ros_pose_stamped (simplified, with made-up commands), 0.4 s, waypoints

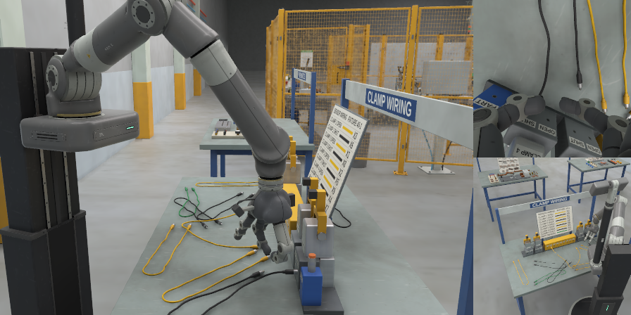R 632 3 932, 2 2 -100, -74 67 0, 19, tips 0 -22 158, 30 125 157, 0 20 161, -30 125 157. Base. Camera 933 -948 1409, -37 90 -22, 92 38 0
pose: {position: {x: 0.6317, y: 0.0028, z: 0.9322}, orientation: {x: -0.408, y: 0.913, z: 0.005, w: 0.013}}
gripper: {position: 0.0187}
thumb: {thumb_x: 0.0000, thumb_y: -0.0218, thumb_z: 0.1580}
index: {index_x: 0.0303, index_y: 0.1251, index_z: 0.1565}
middle: {middle_x: 0.0000, middle_y: 0.0202, middle_z: 0.1606}
ring: {ring_x: -0.0303, ring_y: 0.1245, ring_z: 0.1571}
base: {forward: 0.0000, left: 0.0000, turn_left: 0.000}

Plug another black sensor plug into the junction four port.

pose: {position: {x: 0.5987, y: 0.0203, z: 0.9322}, orientation: {x: -0.645, y: 0.764, z: 0.004, w: 0.002}}
gripper: {position: 0.0228}
thumb: {thumb_x: 0.0000, thumb_y: -0.0241, thumb_z: 0.1579}
index: {index_x: 0.0303, index_y: 0.1250, index_z: 0.1566}
middle: {middle_x: 0.0000, middle_y: 0.0222, middle_z: 0.1606}
ring: {ring_x: -0.0303, ring_y: 0.1246, ring_z: 0.1570}
